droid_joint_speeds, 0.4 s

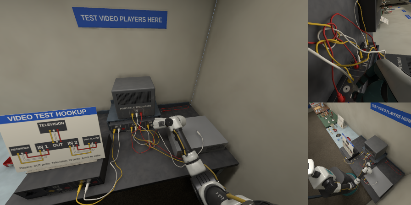R joints 21 19 96 51 -67 -95, 600 -261 101, 72 -11 -69, 15 99 0, 1, tips 15 35 124, 16 58 126, 7 44 65, -10 42 58, -22 41 53. Torso joints 367. Base. Head -21 32. Camera 87 -37 688, 77 -31 -56, -37 -93 1

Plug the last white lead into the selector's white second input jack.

[0.07, -0.22, -0.27, -0.22, 0.15, -0.09, 1.00, 0.000, 0.000, 0.000, 0.000, 0.000, 0.000, 0.000, 0.000, 0.000, 0.000, 0.000, 0.000, 0.000, 0.000, 0.000, 0.000, 0.000, 0.000, 0.000, 0.00, 0.00]
